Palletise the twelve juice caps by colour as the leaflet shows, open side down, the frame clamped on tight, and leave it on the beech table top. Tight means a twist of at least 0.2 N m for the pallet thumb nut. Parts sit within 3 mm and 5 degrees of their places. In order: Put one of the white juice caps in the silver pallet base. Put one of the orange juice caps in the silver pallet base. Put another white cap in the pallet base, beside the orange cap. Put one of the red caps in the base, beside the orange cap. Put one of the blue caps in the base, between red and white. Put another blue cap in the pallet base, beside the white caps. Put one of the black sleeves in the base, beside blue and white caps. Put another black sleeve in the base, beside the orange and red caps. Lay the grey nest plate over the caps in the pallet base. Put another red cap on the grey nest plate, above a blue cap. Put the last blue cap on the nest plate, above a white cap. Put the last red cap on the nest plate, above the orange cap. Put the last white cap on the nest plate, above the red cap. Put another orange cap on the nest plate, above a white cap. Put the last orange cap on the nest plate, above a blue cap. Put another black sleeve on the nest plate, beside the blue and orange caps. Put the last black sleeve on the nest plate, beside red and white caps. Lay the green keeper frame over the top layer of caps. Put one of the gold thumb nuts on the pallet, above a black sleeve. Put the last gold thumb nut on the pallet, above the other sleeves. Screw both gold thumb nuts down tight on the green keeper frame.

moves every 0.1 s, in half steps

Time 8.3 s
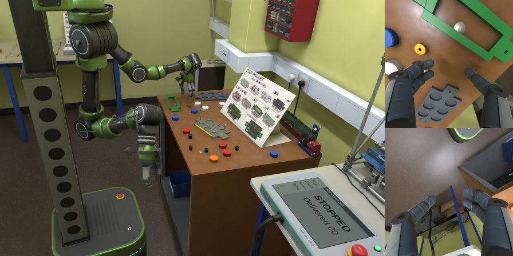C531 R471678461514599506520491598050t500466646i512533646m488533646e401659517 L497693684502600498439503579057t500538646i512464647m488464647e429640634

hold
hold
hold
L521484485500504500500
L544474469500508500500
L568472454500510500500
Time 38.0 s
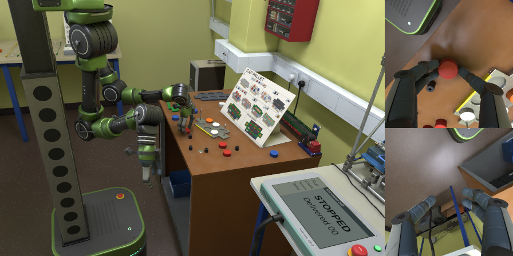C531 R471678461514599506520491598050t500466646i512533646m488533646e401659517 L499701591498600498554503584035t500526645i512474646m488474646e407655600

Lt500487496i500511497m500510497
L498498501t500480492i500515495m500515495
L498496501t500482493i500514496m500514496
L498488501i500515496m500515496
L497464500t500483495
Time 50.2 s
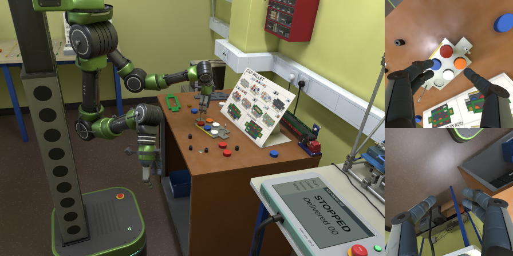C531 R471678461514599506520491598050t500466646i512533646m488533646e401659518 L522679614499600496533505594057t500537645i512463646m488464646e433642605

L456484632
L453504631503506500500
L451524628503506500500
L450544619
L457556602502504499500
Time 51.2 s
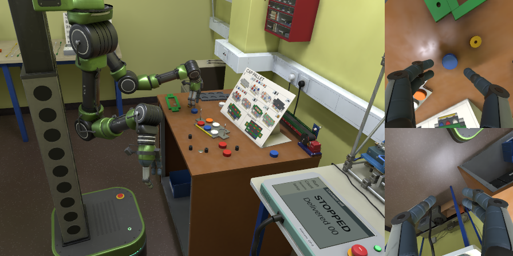C531 R471678461514599506520491598050t500466646i512533646m488533646e401659517 L509692650498600497538503592057t500537645i512463646m488464646e420650618

hold
hold
hold
hold
L499516498500502500500
L499532498
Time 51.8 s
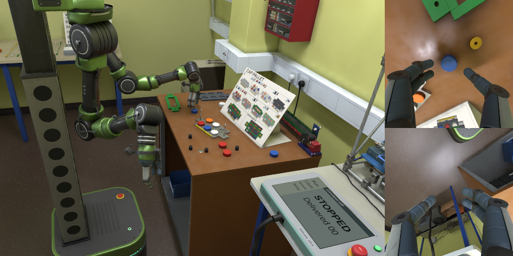C531 R471678461514599506520491598050t500466646i512533646m488533646e401659518 L509693650499600497538503592057t500537645i512463646m488464646e420650618

L499544498
L499544498
L500532500
hold
hold
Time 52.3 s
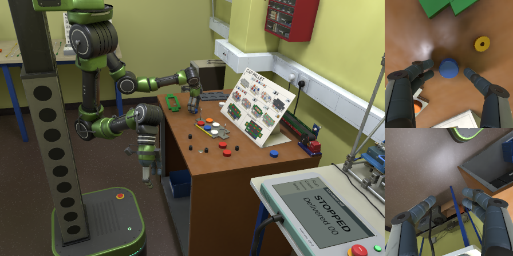C531 R471678461514599506520491598050t500466646i512533646m488533646e401659518 L509701650498600497539503592057t500537645i512463646m488464646e419650617

hold
hold
Lt500496500i500504500m500504500
Lt500488500i500512500m500512500
Li500512500
Lt500496500i500503500m500503500
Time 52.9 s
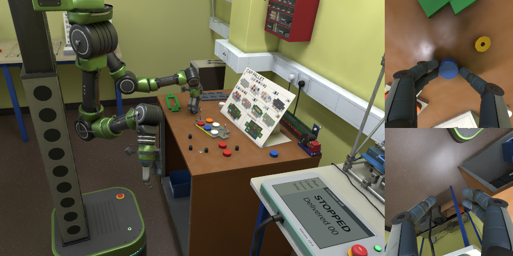C531 R471678461514599506520491598050t500466646i512533646m488533646e401659518 L510701650498600497539503592037t500527645i512473647m488473646e419650617

Lt500494499i500505499m500504499
Lt500497500i500503500m500503500
Lt500495499i500505499
Lt500488497i500510498m500510498
Lt500480492i500516495m500516495
L499496498t500481493i500515495m500515495
L499488498i500515496m500516496
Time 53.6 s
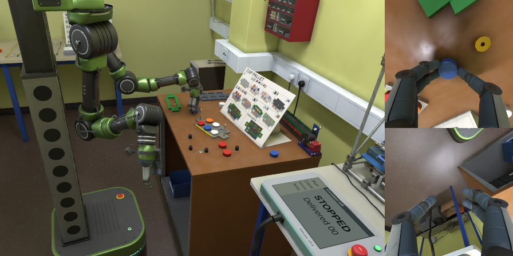C531 R471678461514599506520491598050t500466646i512533646m488533646e401659517 L510701650498600497539503592031t500523644i512475646m488475646e419650617

L499460498t500484495m500515496
L505432494
L531422478499506498500t500485495i500514496m500514496
L562426456500510500500
L589442435500516500500t500486495i500513496m500513496
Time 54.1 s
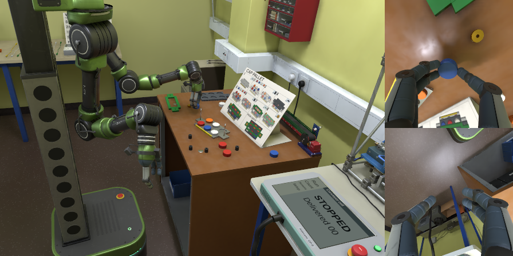C531 R471678461515599506520491598050t500466646i512533646m488533646e401659518 L513691647499600497541503591031t500523644i512476646m488475646e423648617

L602456415500520500500t500486496
L603468400500524500500
L598476386500526500500
L590484378500530500500t500486496i500512497
L581492372499532498500m500512497
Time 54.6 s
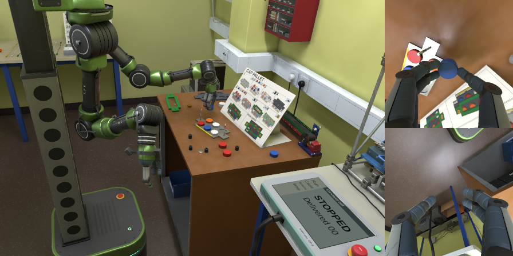C531 R471678461514599506520491598050t500466646i512533646m488533646e401659518 L533685629497600498554503584031t500524645i512476646m488476646e439637611

L570500367499536498500
L559506362499538498500
L548514360499540498500
L540522366500540500500
L526540395500532500500t500487496i500511497
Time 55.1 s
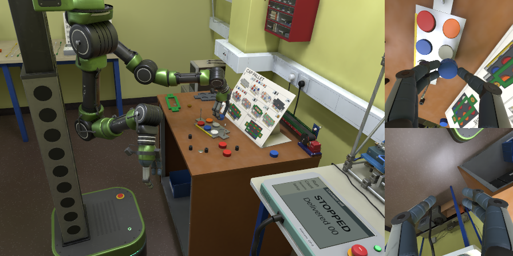C531 R471678461514599506520491598050t500466646i512533646m488533646e401659518 L545686602497600498574503568031t500524645i512476646m488475646e448628601

L514556434499522498500
L504562468t500488496m500511497
L499556488
L498538497
hold
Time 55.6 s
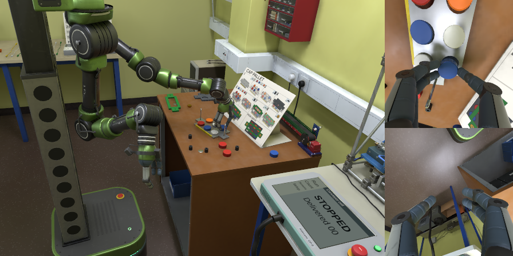C531 R471678461514599506520491598050t500466646i512533646m488533646e401659518 L547696594497600498580504560031t500524645i512476646m488475646e451624597

hold
hold
hold
L499498506
L500500507
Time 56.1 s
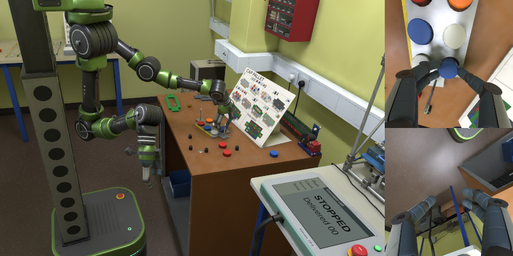C531 R471678461514599506520491598050t500466646i512533646m488533646e401659518 L547698594497600498580503560031t500524644i512476646m488475646e451623597

L501504509
L502508506
L500508503
L498508501
hold
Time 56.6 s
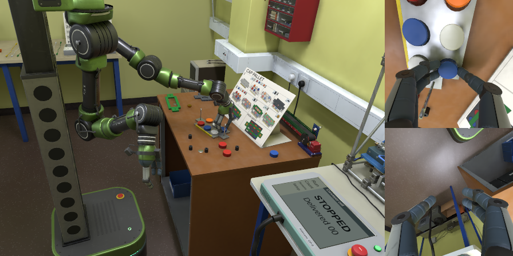C531 R471678461514599506520491598050t500466646i512533646m488533646e401659518 L548700595497600498580503560031t500524644i512476646m488475646e452622597

hold
hold
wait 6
L496496501t500494499i500506499m500506499
L497494502t500499500i500501500m500501500
L498492501498500501500t500501500i500499500m500499500
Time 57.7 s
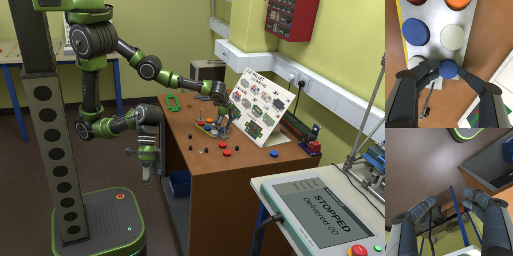C531 R471678461514599506520491598050t500466646i512533646m488533646e401659518 L547700595497600498580503560033t500525645i512475647m488475647e452622597

L498490501t500502500i500497500m500497500
L498482501t500503500i500496500m500496500
L497472502t500505500i500494500m500495500
L492450503t500505500i500496500
L486434508500498500500
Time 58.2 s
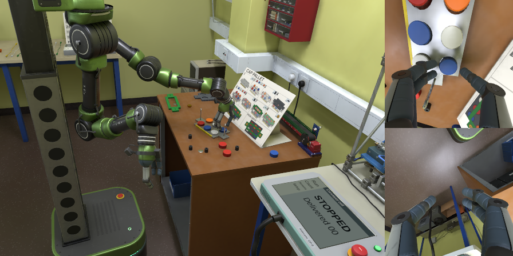C531 R471678461514599506520491598050t500466646i512533646m488533646e401659518 L547695595497600498580504560045t500531645i512469647m488469647e451623598

L456432521498496501500
L423446537498494504500
L395468552496492505500
L382488559496492505500
L385512559496492505500
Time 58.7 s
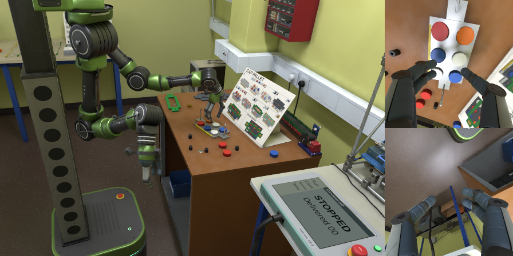C531 R471678461514599506520491598050t500466646i512533646m488533646e401659518 L532687603495600496577506564046t500532645i512469647m488469647e438638602

L399530552496494505500
L431530537
hold
hold
Lt500501501
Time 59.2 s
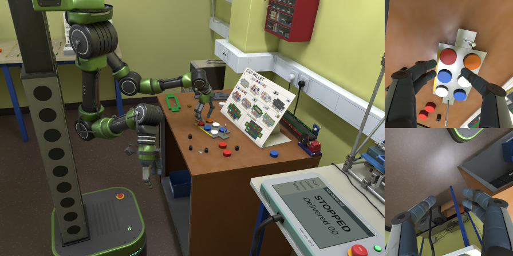C531 R471678461514599506520491598050t500466646i512533646m488533646e401659517 L522691608494600494575509565046t500532645i512469647m488469647e427646605

hold
hold
B503498496
B511492484
B523483467
B534474451
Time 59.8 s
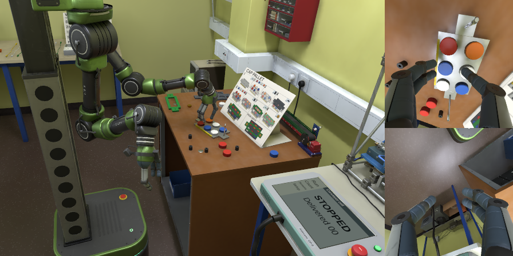C531 R471677456515599505524491597050t500466646i512533646m488533646e405659515 L528691601494600494578508561047t500533646i512469647m488469647e435646602

B542468439
B546464432
B547463431
B544466435
B538471444
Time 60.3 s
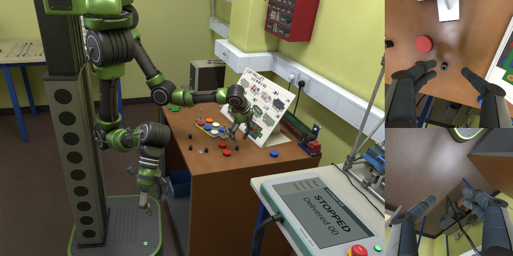C531 R476678427515599502546491588050t500466646i512533646m488533646e424659501 L566692554492600496591509542047t500533646i512469647m488469647e473646578

B528478457
B517487474
hold
hold
hold
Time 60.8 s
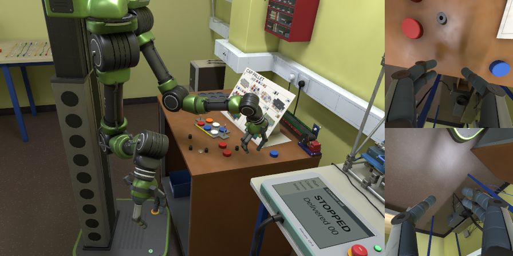C531 R474678417516599501553491584050t500466646i512533646m488533646e429658495 L574691535492600497594509534047t500533646i512469647m488469647e484647567

hold
hold
hold
hold
hold
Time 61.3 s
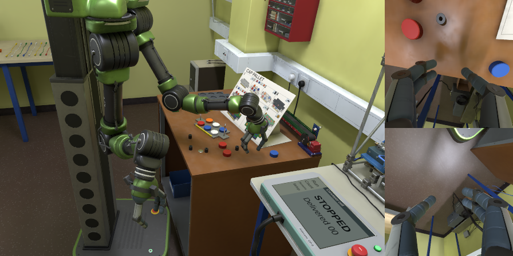C531 R475678416516599501553491584050t500466646i512533646m488533646e429659494 L575691535492600497594509534047t500533646i512469647m488469647e485646567

hold
hold
hold
L487488516500496500500
L471478535500492500500
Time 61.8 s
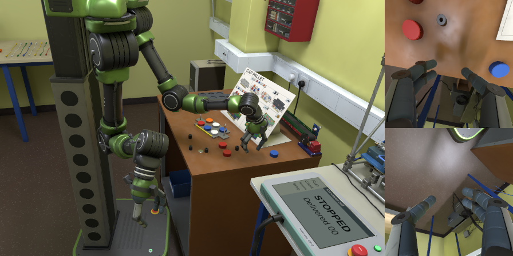C531 R474678417516599501553491584050t500466646i512533646m488533646e429659494 L574691536492600497594509534047t500533646i512469647m488469647e485646567

L452478561500488500500
L441488579500486500500
L440504582500486500500
L444516574500488500500
L456526558500490500500
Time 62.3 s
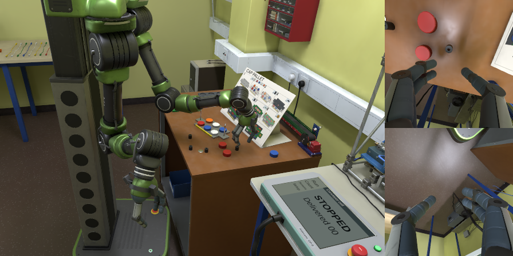C531 R474678417516599501553491584050t500466646i512533646m488533646e429659494 L565690549493600496591508542047t500533646i512469647m488469647e475653574

L468528542500492500500
L481522526500494500500
hold
L495504506
hold
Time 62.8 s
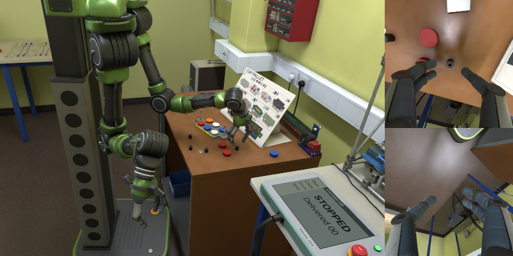C531 R474678417516599501553491584050t500466646i512533646m488533646e429659494 L561693554493600496589508545047t500533646i512469647m488469647e470655577

hold
hold
L500518500t500495500i500504500m500504500
L501536502501500502500t500494500i500505500m500505500
L501550502t500494500i500505500m500505500
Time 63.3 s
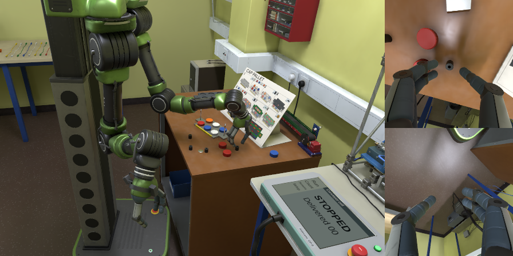C531 R474678417516599501553491584050t500466646i512533646m488533646e429659494 L561697554492600496589509545039t500528646i512472647m488472647e470655577

L501548502t500496499
L501536502t500492498i500506499m500506499
Lt500499500i500501500m500501500
Lt500501500
hold
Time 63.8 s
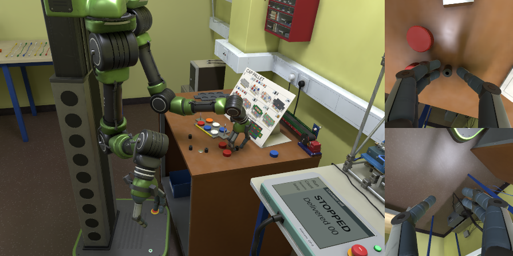C531 R474678417516599501553491584050t500466646i512533646m488533646e429659494 L561702554492600496589509545032t500524645i512475647m488475647e470655577

Lt500503500
hold
Lt500503501
hold
Lt500493501i500508500m500508500
Lt500489500i500512500m500512500
Lt500488500i500512500m500512500
Lt500494498i500505499m500505499
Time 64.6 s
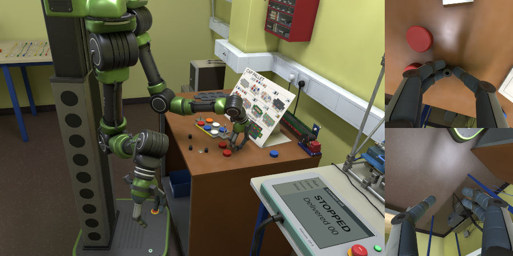C531 R474678417516599501553491584050t500466646i512533646m488533646e429659494 L562702554492600496589509545012t500515645i512486647m488486647e469655577

Lt500487495i500510496m500510496
Lt500486494i500511496m500511496
L498496501i500511496m500511496
L498494501t500491496i500509497m500509497
L498476501t500496498i500505498m500507497
